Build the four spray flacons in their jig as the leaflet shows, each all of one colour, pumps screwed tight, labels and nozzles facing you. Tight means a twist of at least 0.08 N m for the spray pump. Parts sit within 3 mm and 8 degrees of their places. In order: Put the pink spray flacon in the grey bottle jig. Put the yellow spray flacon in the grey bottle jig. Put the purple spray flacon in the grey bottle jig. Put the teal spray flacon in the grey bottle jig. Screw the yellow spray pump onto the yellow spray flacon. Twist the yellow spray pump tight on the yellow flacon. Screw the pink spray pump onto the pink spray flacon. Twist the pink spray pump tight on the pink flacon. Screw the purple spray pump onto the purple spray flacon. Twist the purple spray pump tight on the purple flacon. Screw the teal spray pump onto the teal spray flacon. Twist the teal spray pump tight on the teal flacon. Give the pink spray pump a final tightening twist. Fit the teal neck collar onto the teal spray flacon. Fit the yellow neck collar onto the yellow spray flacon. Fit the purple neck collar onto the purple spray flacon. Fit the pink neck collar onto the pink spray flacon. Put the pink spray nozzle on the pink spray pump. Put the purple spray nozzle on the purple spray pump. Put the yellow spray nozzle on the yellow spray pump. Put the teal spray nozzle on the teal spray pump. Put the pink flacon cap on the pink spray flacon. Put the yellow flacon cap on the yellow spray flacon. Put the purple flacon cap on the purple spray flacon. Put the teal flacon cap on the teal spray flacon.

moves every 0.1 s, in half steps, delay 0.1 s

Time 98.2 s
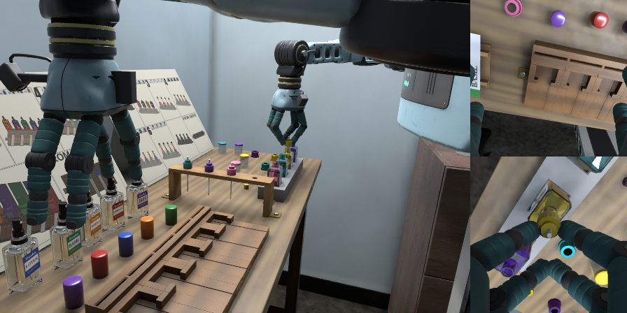C516 R536550481501600500405501470012t518486630i519514630m481506630r481495630e601489522 L464535340501600500513500599112t519566631i519434631m481434631r481566631e526489296

R503510500
hold
hold
hold
R501500499
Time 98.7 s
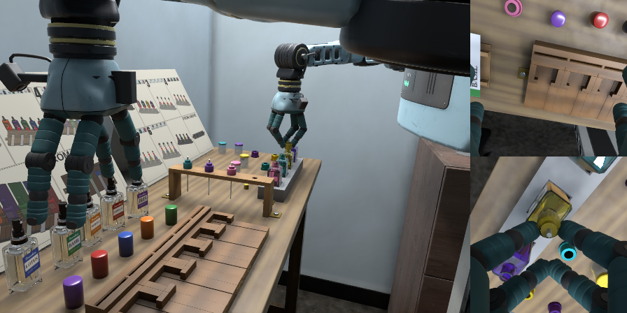C516 R537552481500600500405501470012t518486630i519514630m481506630r481495630e601489522 L464535340501600500513500599112t519566631i519434631m481434631r481566631e526489296

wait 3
R501502499
R501504499
R501506499
R501508499
hold
hold
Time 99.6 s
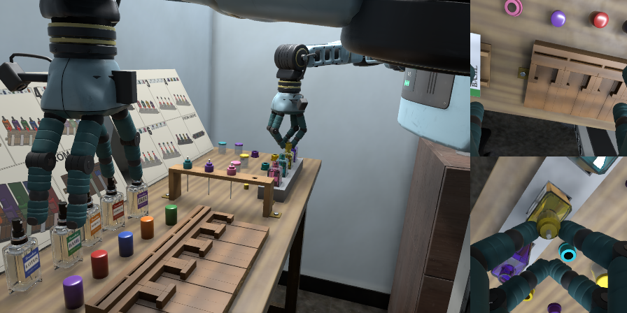C516 R536553481500600500405500470011t518486630i519514630m481506630r481495630e601490522 L464535340500600500513500599112t519566631i519434631m481434631r481566631e526489296

hold
R504506498500510500500
R506506500500524500500
R510506501500542500500
R513504501500554500500
R514504499500564500500
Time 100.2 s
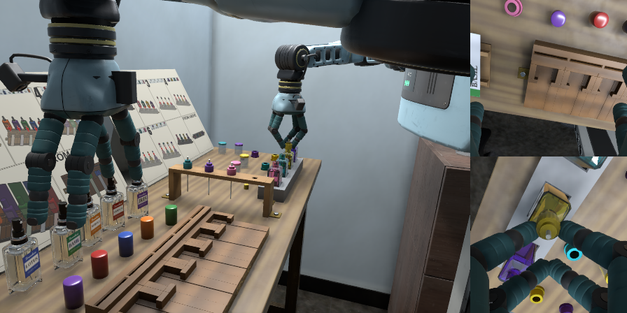C516 R537553481501600499401500484011t518486630i519514630m481506630r481495630e601489522 L464535340501600500513500599112t519566631i519434631m481434631r481566631e526489296

R515506498501566499500
R514506497503568500500
R514506497503568500500
R515506495500570500500
R514506494500570500500
